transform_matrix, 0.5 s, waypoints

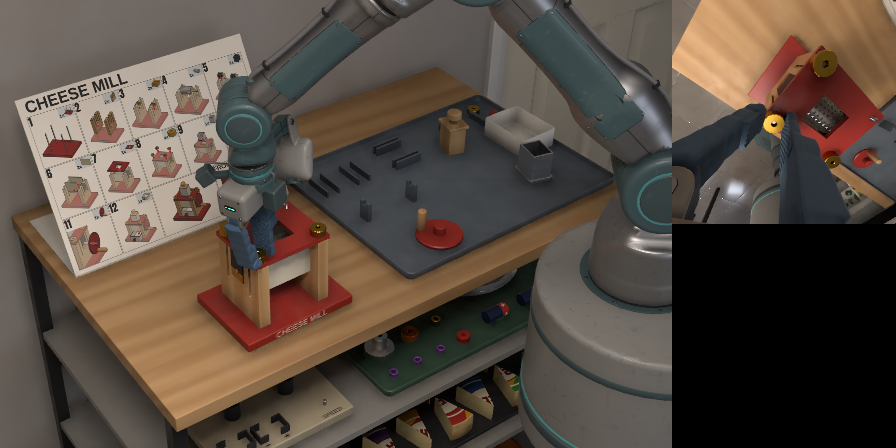R 393 419 154, 5 -10 -99, 43 -89 11, 24. Base. Camera -759 1073 1165, 67 -46 -59, -56 -83 1
matrix: 0.900 0.434 0.046 0.393 0.436 -0.894 -0.103 0.419 -0.003 0.112 -0.994 0.154; gripper: 0.024
base: 0.000 0.000 0.000

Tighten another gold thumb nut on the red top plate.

matrix: 0.986 -0.164 -0.022 0.386 -0.165 -0.981 -0.106 0.418 -0.004 0.108 -0.994 0.154; gripper: 0.000
